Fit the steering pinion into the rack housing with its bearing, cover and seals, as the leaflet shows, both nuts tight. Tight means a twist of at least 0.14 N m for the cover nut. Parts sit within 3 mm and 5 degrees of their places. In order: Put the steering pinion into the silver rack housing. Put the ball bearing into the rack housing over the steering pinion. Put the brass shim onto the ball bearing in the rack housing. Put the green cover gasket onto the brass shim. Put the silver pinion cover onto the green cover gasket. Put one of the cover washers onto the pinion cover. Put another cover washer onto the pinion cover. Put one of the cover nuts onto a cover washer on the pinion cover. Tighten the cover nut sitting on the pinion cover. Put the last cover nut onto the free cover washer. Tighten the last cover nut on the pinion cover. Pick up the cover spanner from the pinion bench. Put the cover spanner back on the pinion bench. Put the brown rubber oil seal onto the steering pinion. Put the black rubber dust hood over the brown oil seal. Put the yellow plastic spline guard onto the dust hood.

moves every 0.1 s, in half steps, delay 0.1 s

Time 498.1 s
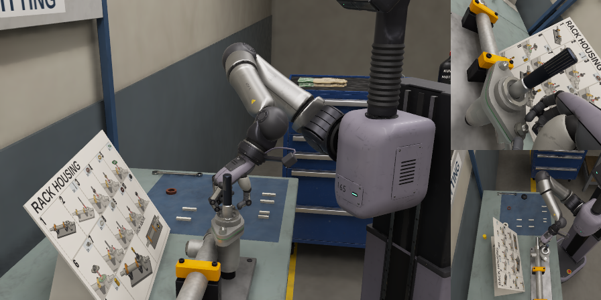C518 R502612477499600501408500461015t514520590i514559592m505536562r491534556e509545558

Rt500504500i500496500
Rt500505500i500495500
Ri500495500
Ri500495500
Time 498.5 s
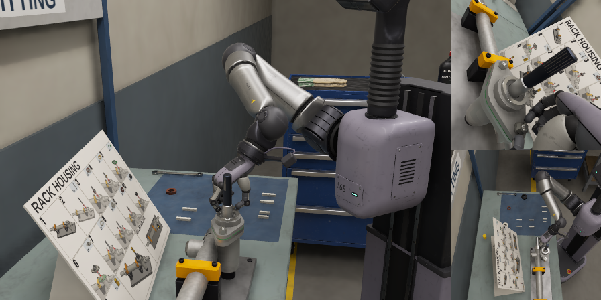C518 R501612477500600501408500462010t514523591i514556592m505536562r491534556e509545558

Ri501495500
Rt500502500i501495500
Rt500502500i500495500
Rt500503500i500495500
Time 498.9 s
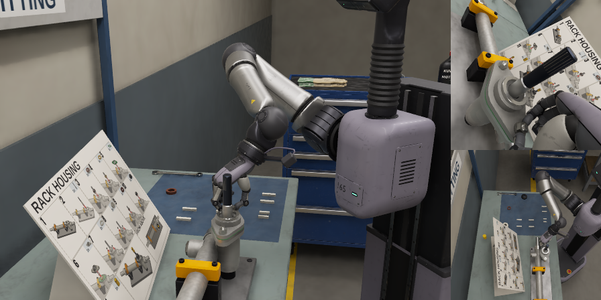C518 R501612477500600501408500462004t514526591i515550592m505536562r491534556e509545558

Rt500503500i500500499
Rt500500499i500498499
R502500498500504498500t501503498i501495497m500500499r500500499
R502500498500522498500t501505497i502492497m500500497r500500497
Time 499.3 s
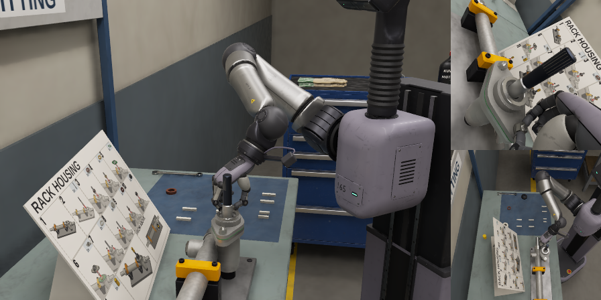C518 R501611477500600501408500462003t514526590i515549592m505537563r491534556e509545558

R502500498500542500500t501506497e494482457
R502500498500562502500t500505498i500494497m500500497
R504500498500574500500i500495498m500500497r500500498
R504500498500582500500t501505499r500500498
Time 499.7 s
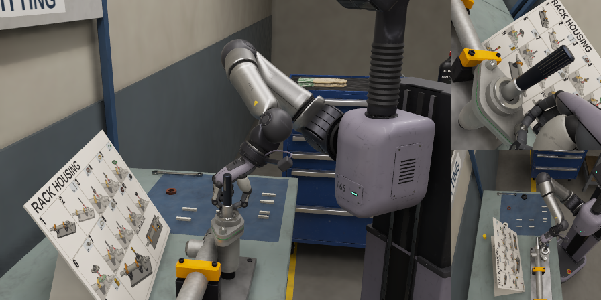C518 R501612477500600501401501489000t514529589i516545590m505537559r491534553e508542551

R504500498500586500500i501495498m500500497r500500498e505480418
R504500498502586500500t501506498i501494497r500500498
R504500496500582500500m500500497r500500498
R504502496500574500500r500501498e503498442
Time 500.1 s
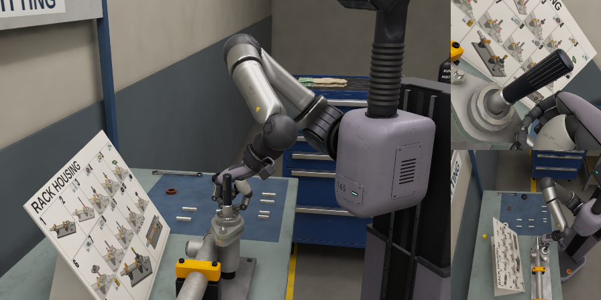C518 R501612477501600500409501541000t514529590i516545591m505537556r491534550e509538537

R506502497500564500500m500500498r500501498
R504502498502540500500m500500498r500501498
R504502498502518500500i501493497
Rt501502499i500498498m500500501r500500501
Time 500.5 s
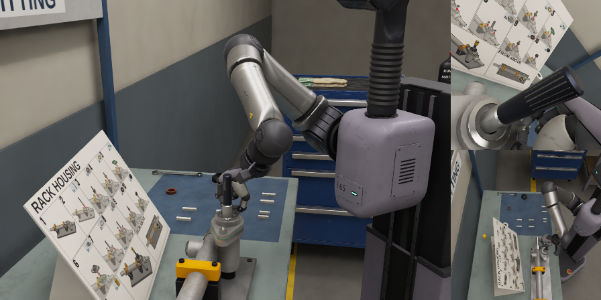C518 R501612477501600500429501570000t514529589i516545591m506537554r491535548e510537529

Rt501496501i499507500m500500505r500499504
R504500498500500500500t500492502i498513500m499499507r500498507
Rt500492503i498512501m499499506
Rt500495501m500500504r500500504
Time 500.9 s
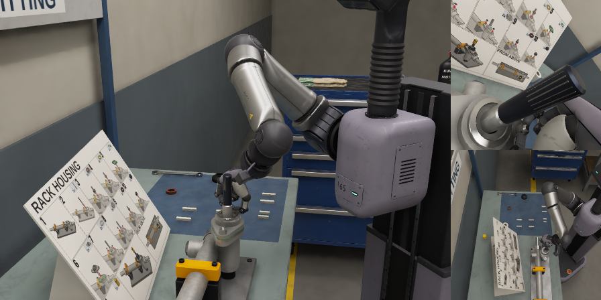C518 R502612477501600500429501571009t514523591i515554591m505537559r491534553e510537528

Rm500500502
R500500500t500499499
R500500500500494500500
R500500500500472500500e496504520
R500498498500444500500
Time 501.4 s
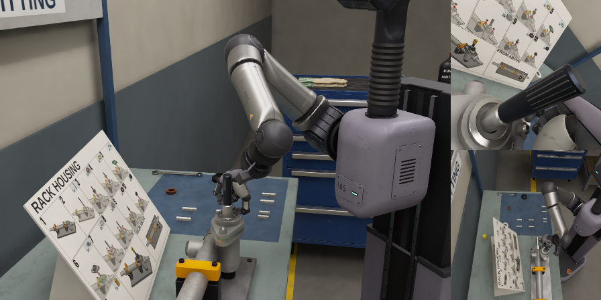C518 R501612477501600500429501570014t514520590i514559592m505536562r491534555e510537528

R500498500500418500500e493506560
R500498500500404500500
R500500502500396500500
R500500500500396500500e491530602
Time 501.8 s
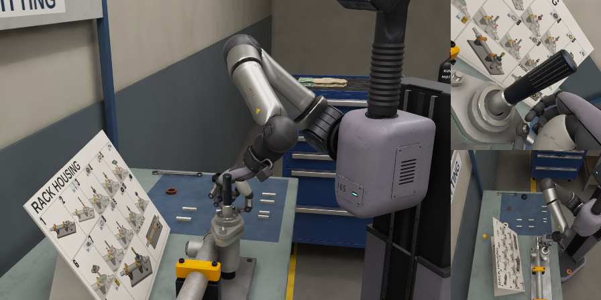C518 R501612477501600501405501533015t514520590i514559592m505536562r491534556e509538537

R500498500500402500500
R500498498498416502500
R502498498498446502500
hold
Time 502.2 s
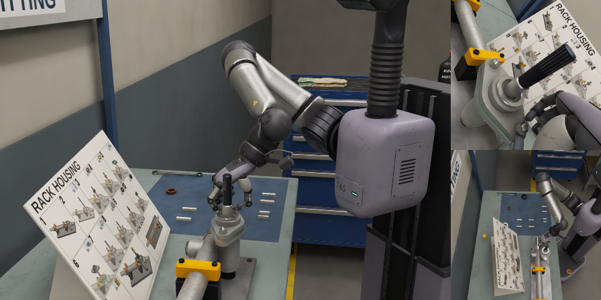C518 R501612477501600501404501472015t514520590i514560592m505536562r491534556e508544555

hold
hold
hold
hold
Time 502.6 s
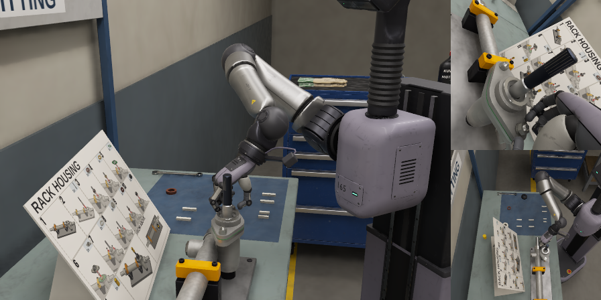C518 R502612476500600500408500462015t514520590i514559592m505536562r491534556e508545558

hold
hold
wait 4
Rt501505500i501495500
hold
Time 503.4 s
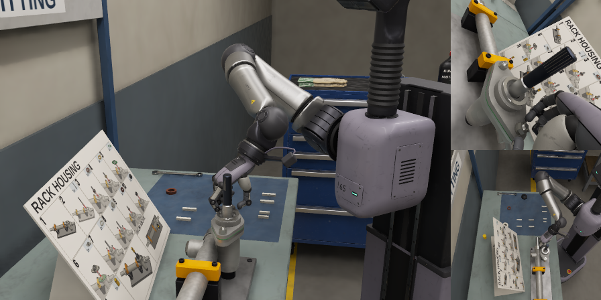C518 R502612477500600500407500462015t514520590i514559592m505536562r491534556e508545558

Ri501495500
Ri500495500
Ri500495500
Rt500501500i501495500
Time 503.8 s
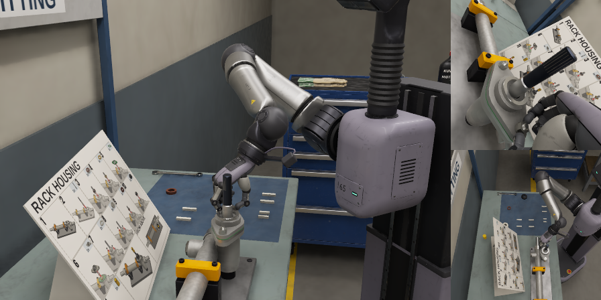C518 R502612477500600500407500462007t515525590i515553592m505536562r491534556e508545558

Rt500502500i501495500
Rt500503500i500500499
Rt500503500
Rt500504500
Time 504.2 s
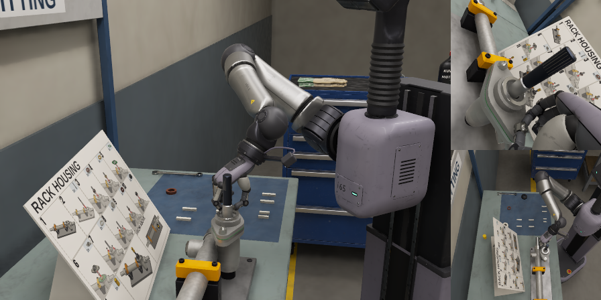C518 R501612477500600500407500462004t515526590i516549592m505537562r491534556e508545558

Rt500504500
Rt500504500
R500500498502510500500t500501499i500498499
R500502498502532500500t500503497i500495498m500500498r500500498
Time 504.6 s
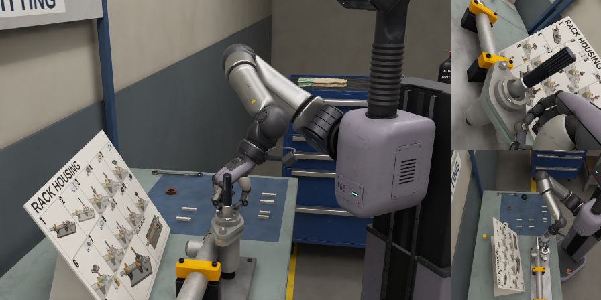C518 R502612477500600500408500462002t515529591i515552592m505536562r491534556e508545558

R502502496500554500500t501506496i501493497m500500497
R505502494500570500500r500500497e499472426
R504500496500580500500t501504499i501497499m500500497
R502500498500586500500r500500498
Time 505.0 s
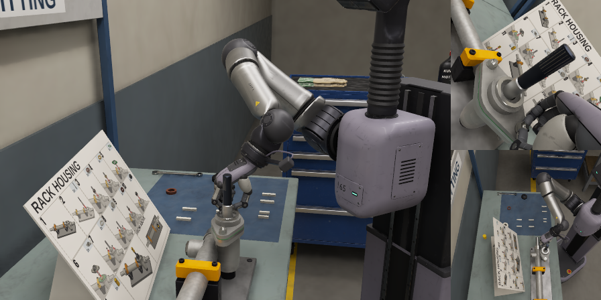C518 R502612477500600501401500489000t515531589i516547590m505537560r491534553e509541549

R502500500500588500500t500504499i500497499m500500497r500500498e505482422
R502500500500586500500i500496499r500500498
R500500498500580500500m500500497r500500498e501498440
R502500498502572500500t501505498r500501498
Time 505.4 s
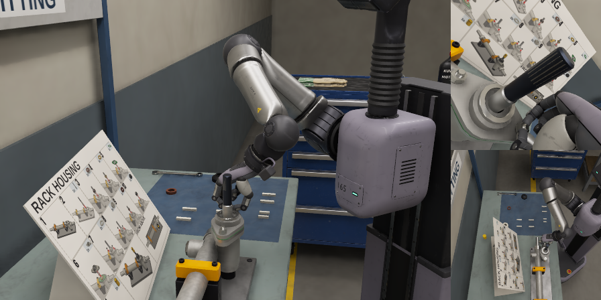C518 R502612477501600500409501542000t514531589i516547590m505537557r491534551e510538535

R502500498502554500500t501506498i501496498m500500498r500501498e510494461
Rm500500498r500501498
R500500500500510500500t501503499i500498499m500500501r500499501
Rt500499500i500501500m500500503r500499503
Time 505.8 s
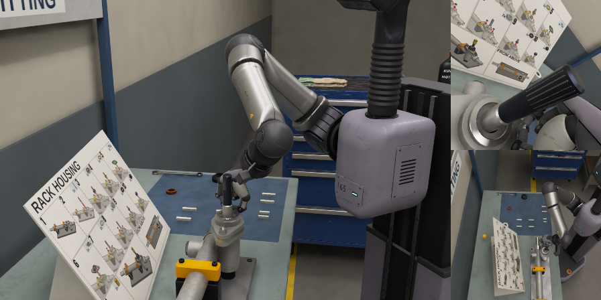C518 R502612477501600500430500572000t514531589i516547590m505537554r491535548e511537528

R500500500t500497500i499502500
Rt500496500i499504500m500500502
Rt500490501i499510501m500500503r500500502
Ri499509501m500500504r500500503
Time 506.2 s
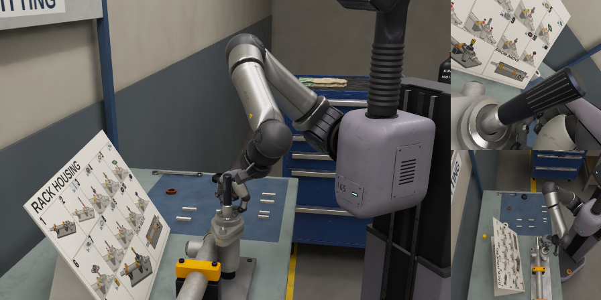C518 R501612477501600500431501572002t514528590i515550591m506537557r491534551e511537528

Rr500500503
Rt500498500m500500502
R502500500500484500500m500500502r500500502
R500500500500458500500
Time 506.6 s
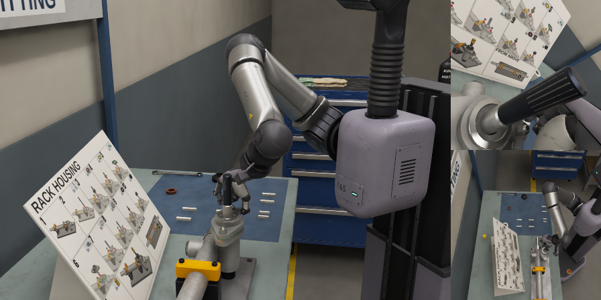C518 R501612477501600500431501572015t514520591i514558592m506537561r491534554e511537528

R500498500500428500500e496498548
R498498502500408500500
R498500502500398500500e490514587
R500500500500394500500
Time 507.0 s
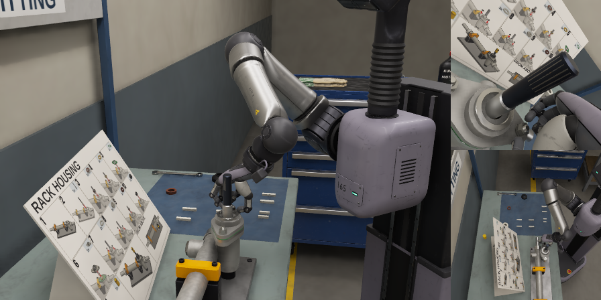C518 R501612477501600501409501541015t514520590i514559592m506537563r491534556e510536535

R500498498498396502500
R500498498498406502500e493542598
R500498498500430502500
R502500498500460500500
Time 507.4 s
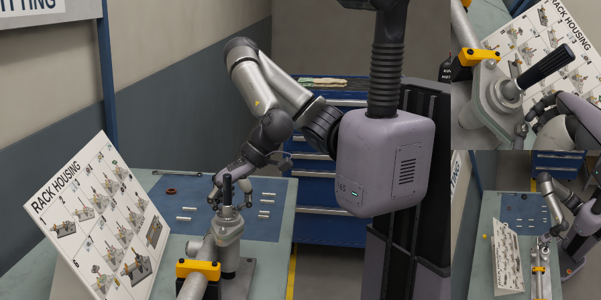C518 R501612477500600501402500478015t514520590i514560592m506537563r491534556e509541553

hold
hold
Rt500504500i500499499
Rt500505500
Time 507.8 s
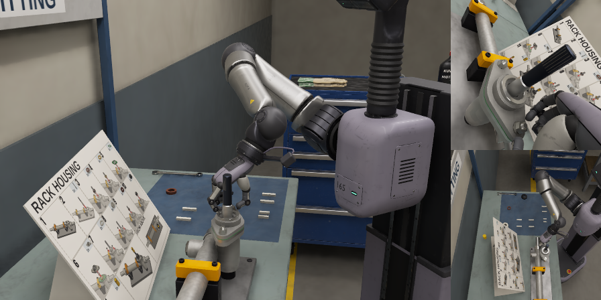C518 R501612477500600500408500461016t514520590i514560592m506537563r491534556e509545558

Rt501504500i500499500
Ri500499500
hold
Ri500499499
Rt499497500i500498499
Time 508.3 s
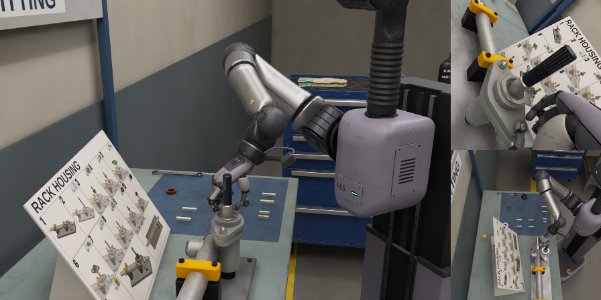C518 R501612477500600500408500461011t515525590i514561592m506537563r491534556e509545558

Rt500500499i501495498m500500498r500500498
Rt500503498i501493498m500500497
Rt500505498i501493498r500500497
Rt500504499m500500497
Rt500498502i500499502m500500502r500500502
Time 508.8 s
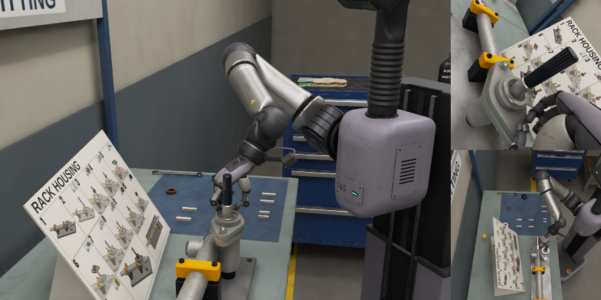C518 R502612477500600500408500461006t514527589i515554589m506537560r491534553e509545558

Rt500495502i500498503
Ri500497502
Ri501495500
Ri501495500
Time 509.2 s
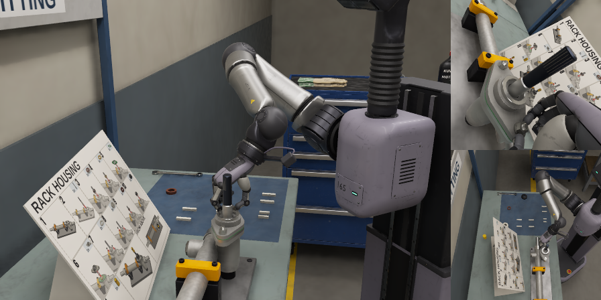C518 R501612477500600500408500462008t514523591i515552592m506537562r491534555e509545558

Rt500499500i501495500
Ri500495500
Rt500501499i500499499
Rt500505499i500497498m500500499r500500499
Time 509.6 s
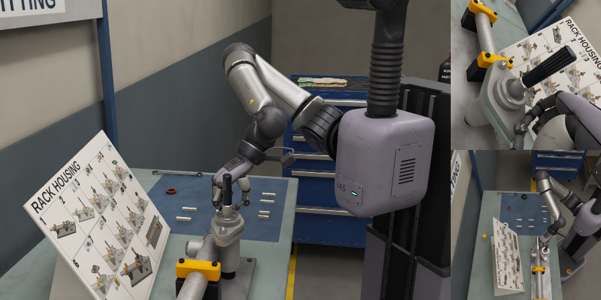C518 R501612477500600500408500462007t514522591i516547592m506537562r491534555e509545558

R504500496502504500500t501507498i501495497m500500497r500500497
R504500498502522500500t501507498i501494497
R506500499500544500500i501494497m500500497
R506500499500562500500t500505499i501495498m500500497r500500498
